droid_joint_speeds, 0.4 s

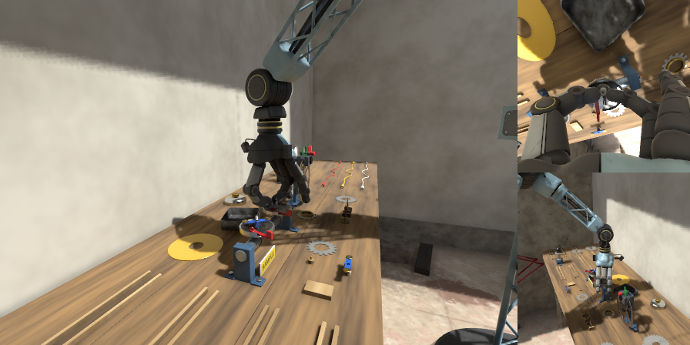R joints -9 58 -42 96 50 48 97, 720 -238 92, -1 0 -100, -89 -45 1, 8, tips 0 -17 158, 30 99 175, 0 14 160, -30 99 174. Torso joints 581. Camera 897 352 303, -23 -95 -21, -97 24 -3

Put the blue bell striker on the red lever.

[-0.01, -0.03, -0.02, 0.01, -0.02, 0.02, 0.01, 0.88, 0.000, -0.006, 0.000, 0.000, 0.037, -0.027, 0.000, 0.009, 0.000, 0.000, 0.038, -0.028, 0.000]
